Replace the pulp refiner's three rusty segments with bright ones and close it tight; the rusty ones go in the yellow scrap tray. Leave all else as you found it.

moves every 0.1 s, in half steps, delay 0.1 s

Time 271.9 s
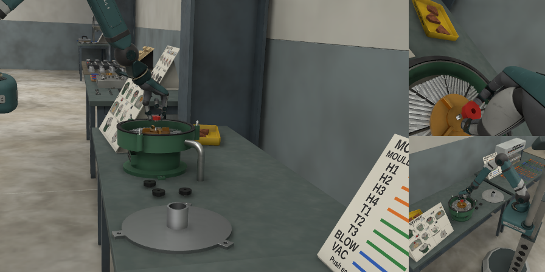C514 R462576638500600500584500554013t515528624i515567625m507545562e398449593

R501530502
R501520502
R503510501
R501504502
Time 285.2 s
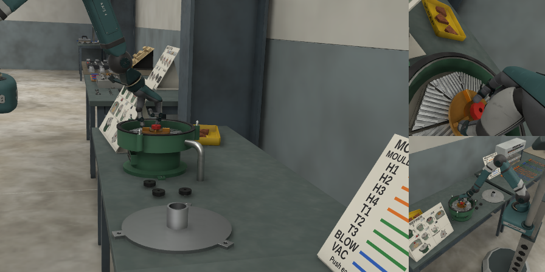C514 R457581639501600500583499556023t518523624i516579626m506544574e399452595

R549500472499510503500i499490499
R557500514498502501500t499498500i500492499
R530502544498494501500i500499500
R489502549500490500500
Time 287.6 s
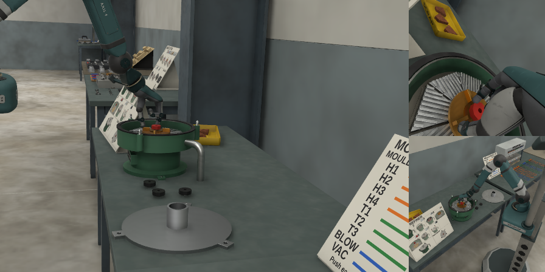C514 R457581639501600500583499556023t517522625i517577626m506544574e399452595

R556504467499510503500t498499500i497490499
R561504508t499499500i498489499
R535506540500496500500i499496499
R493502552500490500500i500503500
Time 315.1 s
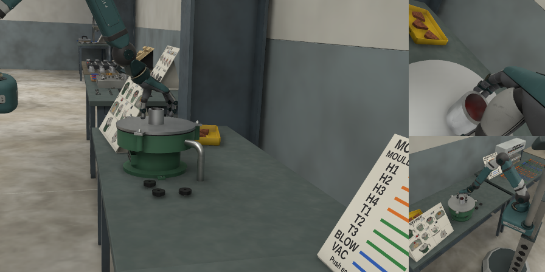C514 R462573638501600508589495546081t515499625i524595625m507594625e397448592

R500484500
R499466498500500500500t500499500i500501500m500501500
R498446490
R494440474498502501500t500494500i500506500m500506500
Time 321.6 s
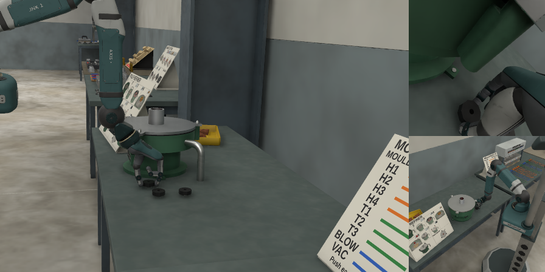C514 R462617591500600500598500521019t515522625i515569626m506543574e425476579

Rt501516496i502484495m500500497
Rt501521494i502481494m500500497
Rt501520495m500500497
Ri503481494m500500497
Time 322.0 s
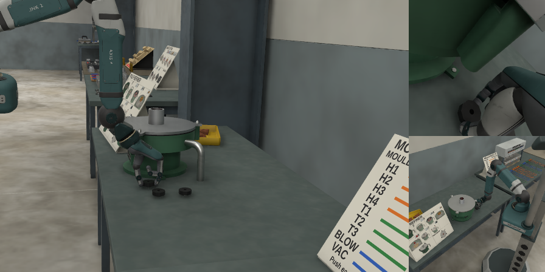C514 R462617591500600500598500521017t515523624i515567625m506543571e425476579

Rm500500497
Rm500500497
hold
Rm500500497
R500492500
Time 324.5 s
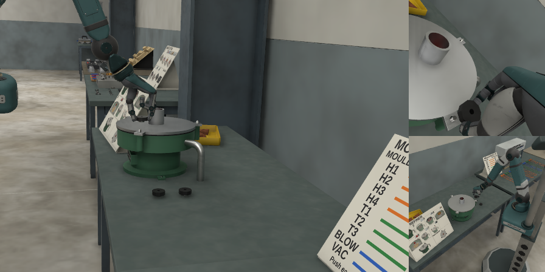C514 R455569602500600500595500532018t515523624i516567625m507545563e389439576

R492526507
R495526504
R501520502
R503510501
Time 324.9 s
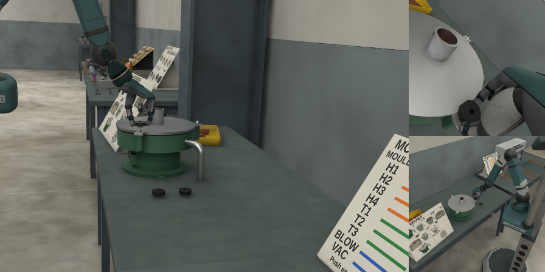C514 R454574604500600500594500533018t515523624i516567625m507545563e393441578

R501504502
R497502503
R496502501
R497504499
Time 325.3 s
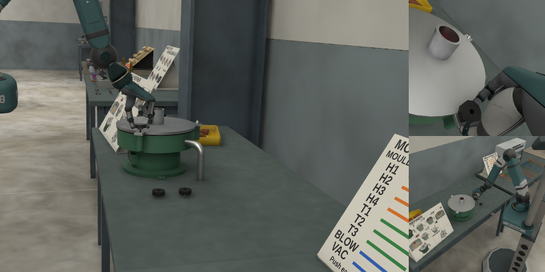C514 R454575604500600500594500533018t515523624i516567625m507545563e394442579

R500504496
R502502495
R503500497
R504500500
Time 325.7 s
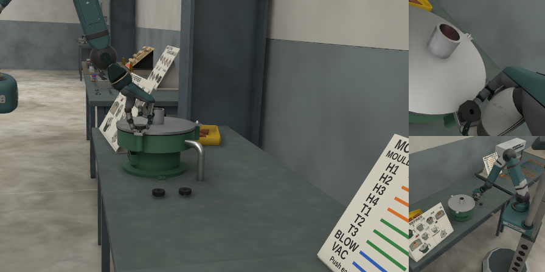C514 R454576603500600500594500533018t515523624i516567625m507545563e394442578

R503502501
R499504503
hold
hold
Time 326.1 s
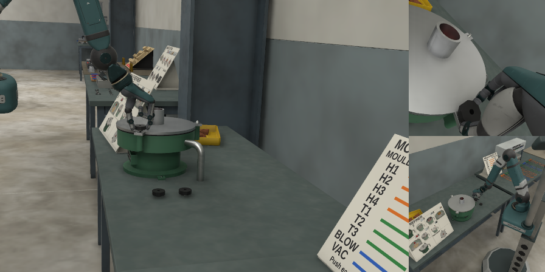C514 R454576604500600500594500533018t515523624i516567625m507545563e395443579

Rt502515496i501486496
Rt501505499i501495499
Rt500499500i500501500
Rt500497500i501503500
Rt500495500i500505500
Rt500495500i500507500m500499505
Rt501498500m500498507
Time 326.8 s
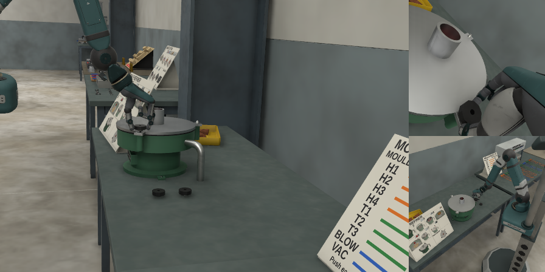C514 R454576604500600500594500533023t515519624i516571625m507545563e395443579

Ri500503500m500498507
R494500502500498500500m500500506
R471500518500492500500m500501504
R450500530500488500500m500501503
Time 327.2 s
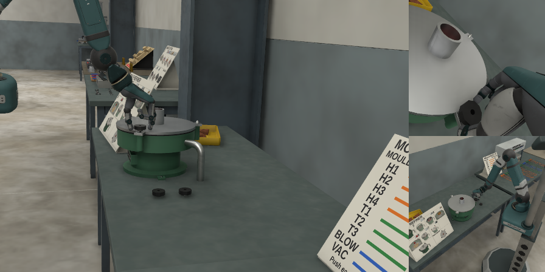C514 R453576604500600500594500534027t515517624i515576625m507542571e395443579

R467500504500496500500
R499502466500510500500
R521502438501518502500i499498500
R528502433501518502500i498492500
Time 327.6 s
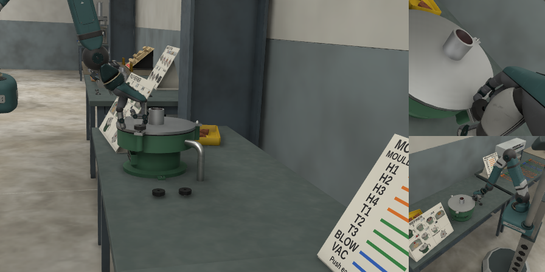C514 R448576605501600500593499536031t515517624i518582626m507543574e393442579

R546500465i498488499
R565500507
R545502538498494501500i500499500
R503502552500486500500i500502500
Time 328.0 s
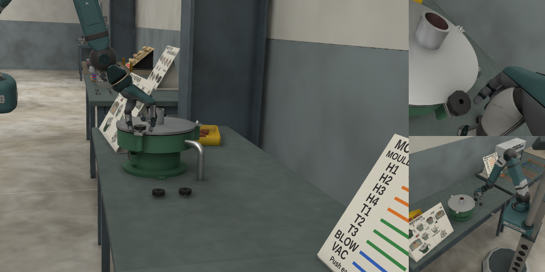C514 R457576599500600500596500528026t515517624i515574625m507543574e396443577

R478498558499484498500
R471498559501484497500t508505501i500501500
R455498528t509510501
R437496488t506510500
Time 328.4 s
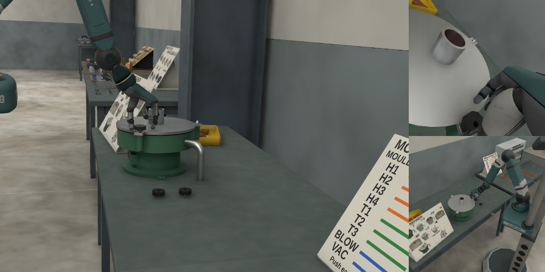C514 R455577609500600499592500538033t513511624i515576625m507543574e396444581

R457496457500506500500t501503500
R499498447500514500500t498499499
R523502439501518502500t498498500
R528502433501518502500i498491500
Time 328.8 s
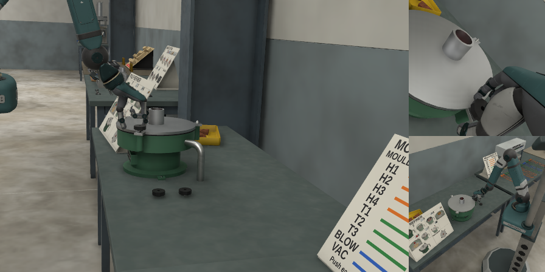C514 R448576605501600500593499536029t517519624i517583626m507543574e392441579

R545502461499512503500i499489500
R564504505498502501500
R543504539500494500500i500499500
R502502555500488500500i500502500
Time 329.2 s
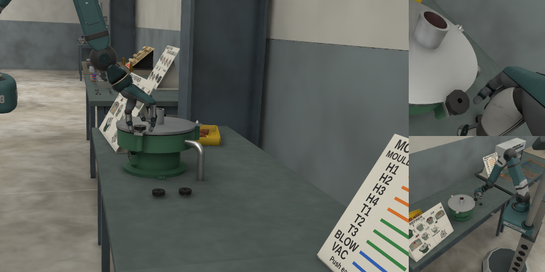C514 R457576598500600500596500528026t515518625i515574626m507543574e396443576

R477496561500484500500
R473496562501484497500t507504500
R456498530501490497500t509509500
R437502488t506509500
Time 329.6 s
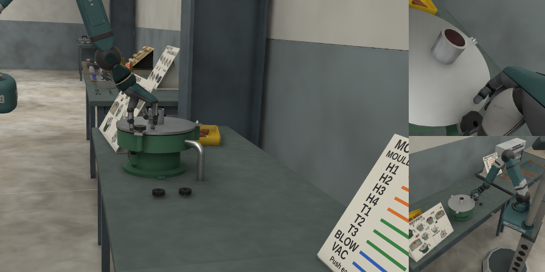C514 R455577609500600500592500538033t512511625i515576626m507543574e396444581

R457502457500506500500t501503500
R498502445500514500500t499500500
R523504439501518502500t498498500
R527504436501518502500i498491499
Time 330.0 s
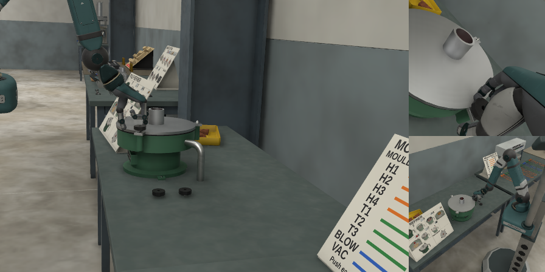C514 R448577605501600500593499536029t517519624i517584626m507543574e393442579

R543500466501512502500t499499500i499488499
R562498510500502500500
R542500542498492501500i500499500
R504500554500486500500i500502501
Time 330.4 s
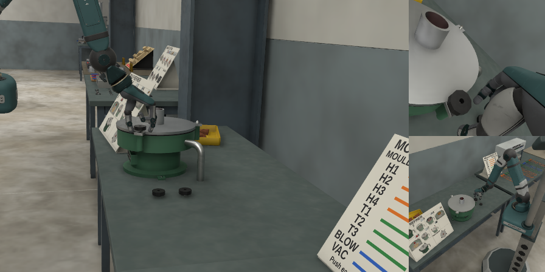C514 R457577599500600500596500528026t515518624i515574625m507543574e397444577

R478498560502484499500
R470498561502486499500t508506500i500501500
R453498529500490500500t509510500
R435498489500496500500t505508500
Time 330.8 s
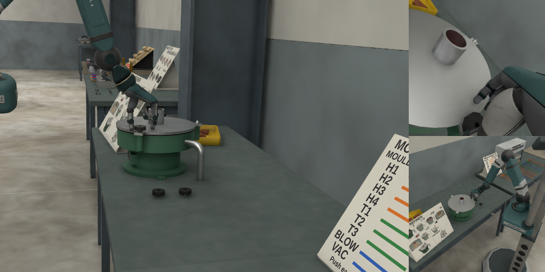C514 R454577610500600500593500538032t513513625i515576626m507543574e396444582

R458498458502506499500t500502500
R500500446502514499500t499499500
R526504440501518502500t498498500
R532506434499518503500i498494500
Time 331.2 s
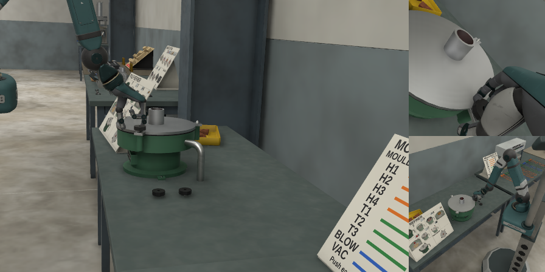C514 R447576605501600500593499536028t516519624i517581626m507543574e393442580

R547506462i498489499
R566504509
R545504543500494500500i500499500
R504502554500488500500
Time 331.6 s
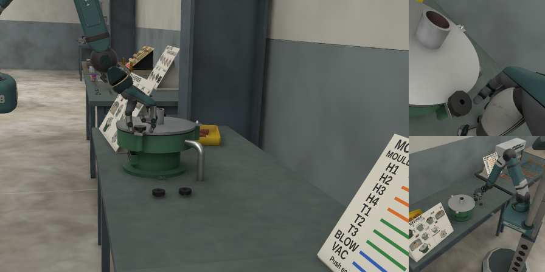C514 R457577599500600500596500529026t515518624i515574625m507543574e397444577

R478498558499484498500i500502500
R472498560499484498500t510507500i501501500
R451498534t512511500
R433496488t508512499
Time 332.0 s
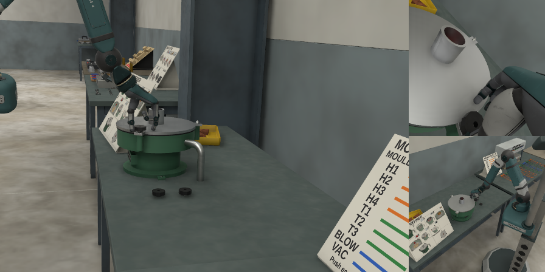C514 R455578610500600500592500538035t511510624i515575625m507543574e397445582

R452496450502506499500t501503500
R493498443500514500500t498499500
R519502439499518503500
R529502431499518503500i498490500
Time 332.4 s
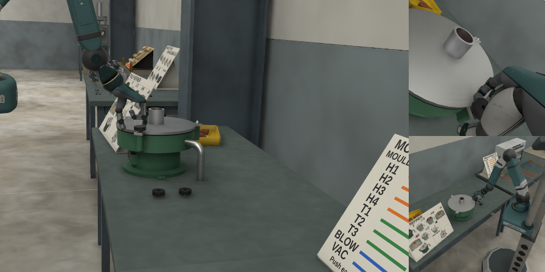C514 R447577605501600500593499536029t517520624i518584626m507543574e393442579

R547502460500512500500i498486499
R567502506500504500500
R547504542498494501500i500499500
R508500553500486500500i500502501
